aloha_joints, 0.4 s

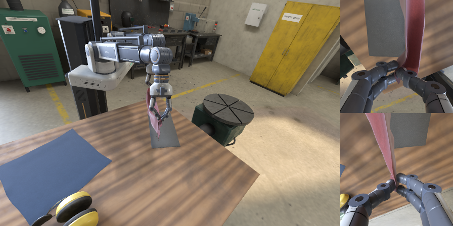R joints 44 104 153 -8 -86 -57, 483 -630 195, 12 -31 -94, 97 23 5, 0, tips 0 -8 147, 12 7 148, -12 7 148. L joints -57 103 258 -2 -102 70, 420 -384 191, 4 1 -100, -97 -23 -4, 0, tips 0 8 145, 12 -5 146, -12 -4 147. Torso joints 656. Camera 500 -1153 609, 3 80 -60, 99 7 14
[-0.996, 1.794, 0.258, -0.040, -1.778, 1.215, 0.00, 0.000, 0.008, 0.145, 0.012, -0.005, 0.146, -0.012, -0.004, 0.147, 0.761, 1.819, 0.153, -0.139, -1.509, -1.002, 0.00, 0.000, -0.008, 0.147, 0.012, 0.007, 0.148, -0.012, 0.007, 0.148, 0.656]

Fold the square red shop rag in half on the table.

[-1.007, 1.787, 0.254, -0.295, -1.672, 1.186, 0.00, 0.000, -0.018, 0.128, 0.012, 0.015, 0.135, -0.012, 0.017, 0.135, 0.774, 1.812, 0.155, 0.096, -1.373, -0.999, 0.00, 0.000, 0.022, 0.128, 0.012, -0.017, 0.135, -0.012, -0.018, 0.134, 0.656]
